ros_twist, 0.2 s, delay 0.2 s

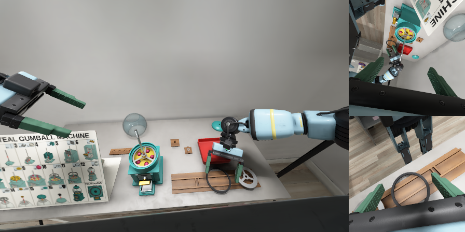R 297 -219 67, -67 28 -68, 38 92 0, 108. L 359 238 372, 11 -66 -74, 99 17 0, 100. Base. Camera 116 -7 574, 74 -6 -67, -8 -100 0

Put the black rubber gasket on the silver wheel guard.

right_twist: {linear: {x: -0.001, y: -0.001, z: -0.040}, angular: {x: 0.00, y: 0.00, z: 0.00}}
right_gripper: {position: 0.108}
left_twist: {linear: {x: 0.000, y: 0.000, z: 0.000}, angular: {x: 0.00, y: 0.00, z: 0.00}}
left_gripper: {position: 0.100}
cmd_vel: {linear: {x: 0.000, y: 0.000}, angular: {z: 0.00}}
